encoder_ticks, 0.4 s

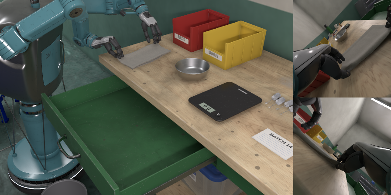R joints 138 -20 -126 115 63 -115 154, 510 -19 181, 69 -32 -64, 59 -26 76, 1, tips 15 36 124, 21 53 126, 4 52 126. L joints 88 44 -56 101 71 -64 13, 627 143 191, 16 -15 -98, -75 62 -22, 38, tips 15 -20 125, 21 -73 125, 4 -74 125. Torso joints 162. Camera 928 -1336 846, -19 82 -55, 98 20 -4
3615,1819,617,3352,2761,739,3802,1,15,36,124,21,53,126,4,52,126,3047,2550,1408,3202,2856,1319,2191,38,15,-20,125,21,-73,125,4,-74,125,162

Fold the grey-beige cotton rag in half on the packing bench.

3615,1819,617,3352,2761,739,3802,0,17,53,118,20,39,121,4,46,123,3074,2521,1394,3166,2866,1276,2185,38,15,-20,125,21,-73,125,4,-74,125,162
